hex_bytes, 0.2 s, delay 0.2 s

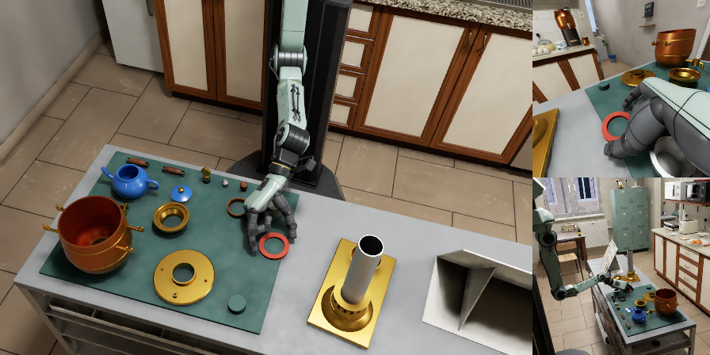R 61 1058 669, 26 74 -62, -91 -4 -42, 59, tips 20 3 149, 19 110 150, 8 53 90, -14 48 80. Base. Camera 1093, 3 77 64, 100 -4 0

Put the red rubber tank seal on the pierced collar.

7E27FC8208008008007CF800800800800800800800800800800800800800800800
